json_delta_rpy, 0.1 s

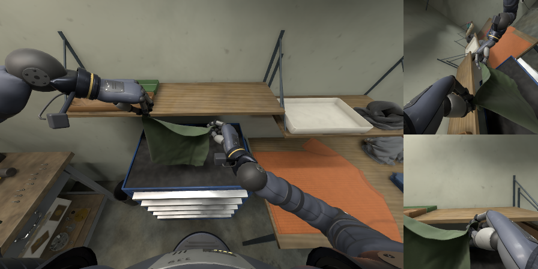R 470 -30 1265, 57 60 -57, 81 -28 51, 0, tips 19 64 116, 24 73 126, 4 43 123, -13 47 121, -28 49 109. L 462 182 1368, 36 -10 -93, -21 96 -18, 0, tips 11 -42 125, 20 -50 125, 5 -52 126, -13 -47 122, -27 -49 109. Base. Head 0 49. Camera 128 0 1645, 66 0 -75, 0 -100 0

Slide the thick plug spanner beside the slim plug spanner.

{}
